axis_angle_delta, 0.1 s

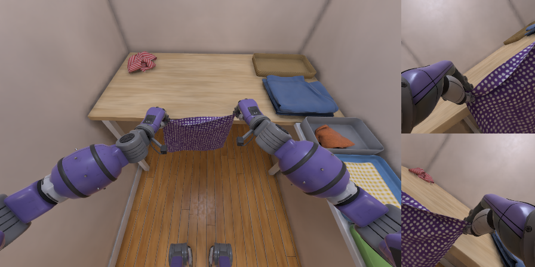R 563 -150 885, 56 10 -82, 81 14 57, 0, tips 13 41 125, 24 49 125, 5 52 126, -10 43 55. L 551 148 856, 56 -10 -82, -81 14 -57, 0, tips 16 -37 126, 25 -49 125, 8 -50 127, -10 -43 56. Base. Head 0 54. Camera 154 0 1317, 58 0 -81, 0 -100 0

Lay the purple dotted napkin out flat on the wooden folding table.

right position: 1.1 0.0 -0.6; rotation: -0.32 0.95 0.00 1.6; thumb: 0.4 2.0 -0.7; index: -0.3 -1.0 -0.4; middle: 0.0 -1.1 -0.6; ring: 0.0 0.0 0.0
left position: 0.6 0.0 -0.2; rotation: 0.31 0.95 0.00 1.6; thumb: 0.1 -2.1 -0.7; index: -0.4 0.9 -0.3; middle: -0.3 1.0 -0.5; ring: 0.0 0.1 0.0
base: 0.0 0.0 0.0
